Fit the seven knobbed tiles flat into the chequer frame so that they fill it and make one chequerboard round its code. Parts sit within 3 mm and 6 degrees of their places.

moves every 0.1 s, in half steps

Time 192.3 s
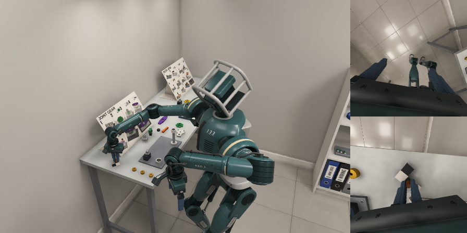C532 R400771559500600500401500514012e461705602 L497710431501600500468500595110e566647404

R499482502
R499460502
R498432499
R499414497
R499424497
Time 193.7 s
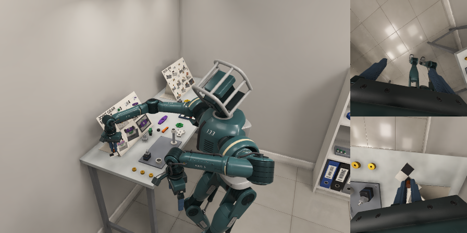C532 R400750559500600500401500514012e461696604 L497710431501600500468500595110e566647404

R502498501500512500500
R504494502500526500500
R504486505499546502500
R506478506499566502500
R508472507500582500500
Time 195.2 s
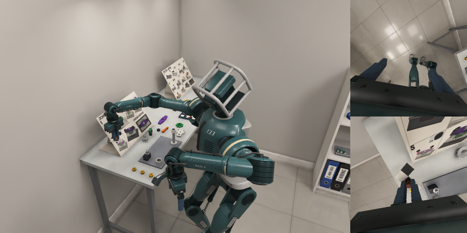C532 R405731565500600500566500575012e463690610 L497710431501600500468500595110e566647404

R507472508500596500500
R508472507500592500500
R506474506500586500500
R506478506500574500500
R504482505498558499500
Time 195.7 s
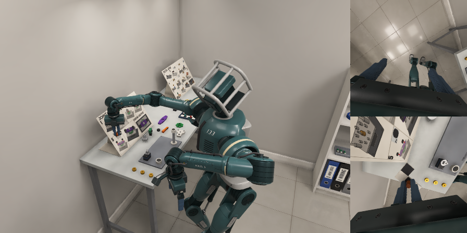C532 R408723566500600500600500501012e464688611 L497710431501600500468500595110e566647404

R504488502498540499500
R502494501501524498500
R502498501500510500500
hold
R500500500500500500500
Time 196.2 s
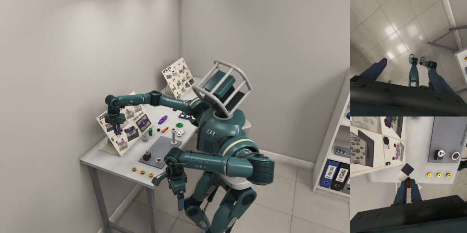C532 R408722567500600499598499480012e464688612 L497710431501600500468500595110e566647404

hold
B499499499
B498497494
B495493484
B491487472
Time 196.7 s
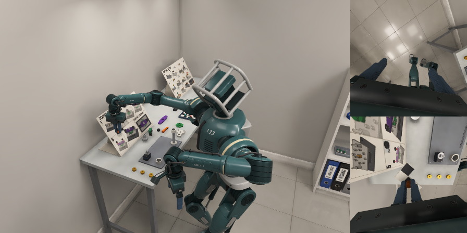C532 R410722571501600500598499478012e466687615 L495710434501600501470500595110e564647406

B487482462
B484478452
B481475443
B478471436
B476469431
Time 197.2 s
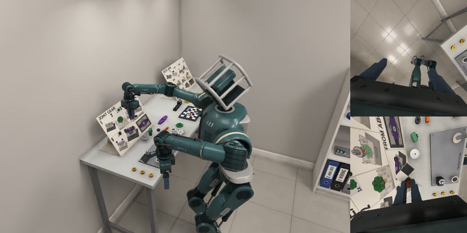C532 R427722615501600500591499460012e491687648 L484710464501600500489500599110e546647423

B475467427
B474466425
B473466424
B473467425
B475468428
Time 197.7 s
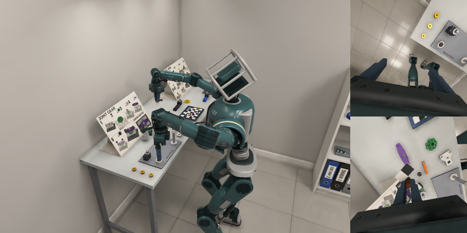C532 R468722673500600499576499435012e538687685 L479710511501600500518500598110e527647454

B477470433
B479473439
B482476446
B485480455
B489485466
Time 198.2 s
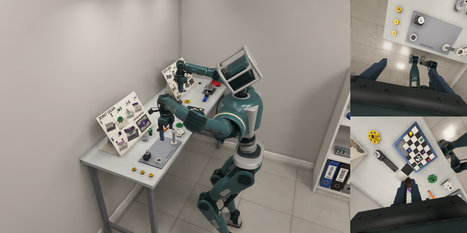C532 R510722707500600499560499420012e581687703 L485710548501600499539500592110e518647481

B493490477
B496494487
hold
hold
hold
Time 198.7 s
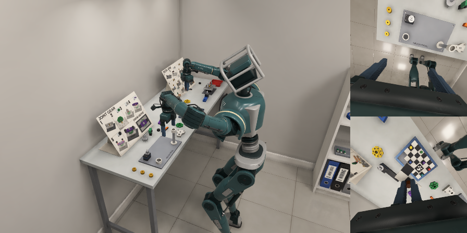C532 R519722713500600499556499417012e590687706 L487710555501600500544500590110e517647486

hold
hold
R503512504500502500500
R505530507
R510554515500506500500
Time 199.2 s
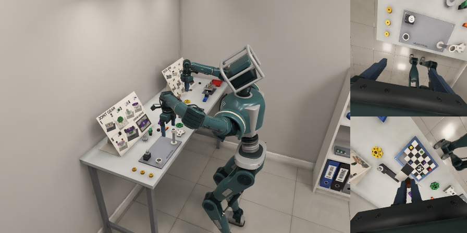C532 R519725714500600499555499417012e591689706 L486710554501600500544500590110e517647486

R512576520500508500500
R512592525500510500500
R512600527500510500500
R510602524500508500500
R506596517500506500500
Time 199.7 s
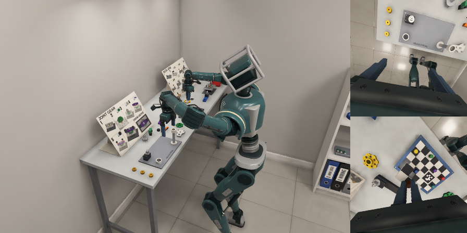C532 R523750720501600499548499412012e596698707 L487710555501600500544500590110e517647486

R503582511
R501564503
R501542498
R501524498
R500510500
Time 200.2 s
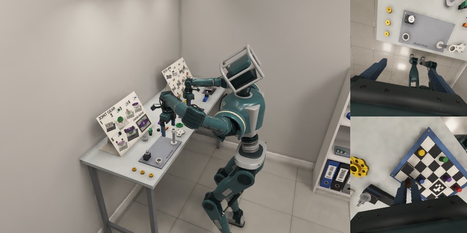C532 R523766721500600499547499412012e596704706 L487710555501600500544500590110e517647486

hold
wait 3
R498498499
R496498498
hold
hold
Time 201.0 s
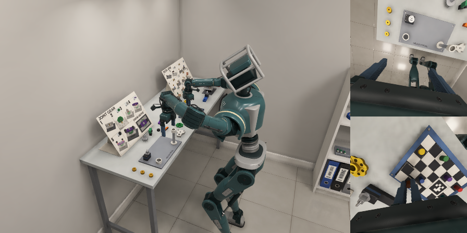C532 R523766721500600499547499412012e595704706 L487710555501600500544500590110e517647486

hold
R502502501
R504504502502502501500
R502508501
R500510500
R500510500
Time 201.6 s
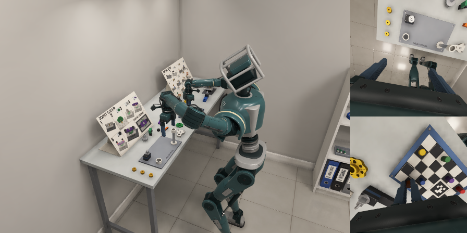C532 R523768721500600500546500411012e596705706 L487710555501600500544500590110e517647486

R500510500
R500508500
R500508500
R500506500
R500504500
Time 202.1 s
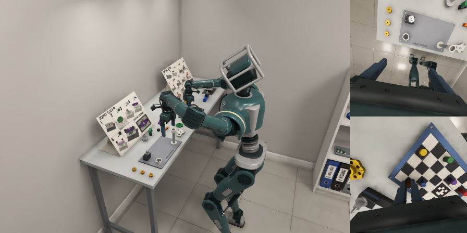C532 R523770721500600500546500411012e596706706 L487710554501600500544500590110e517647486

hold
hold
R500502500500500500514
R500502500499500502507
hold
R502498501500500500500
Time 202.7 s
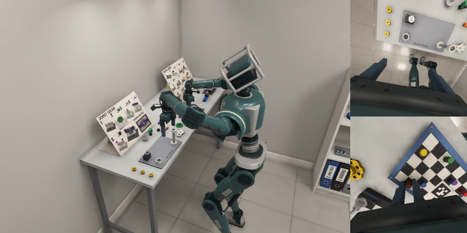C532 R523770721500600500546500411019e596706706 L487710555501600500544500590110e517647486

R500490500500500500510
R497476501
R495448504
R496414507501500498500
R495392518501500498537
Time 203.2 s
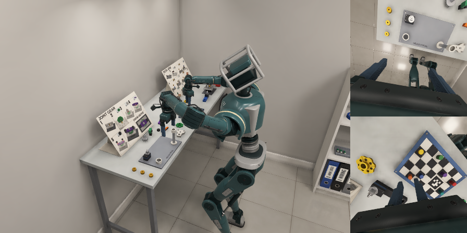C532 R522755723500600500546500411033e596701707 L487710555501600500544500590110e517647486

R489390540
R483408559
R482436570
R486460563500500500500
R490478543500500500500
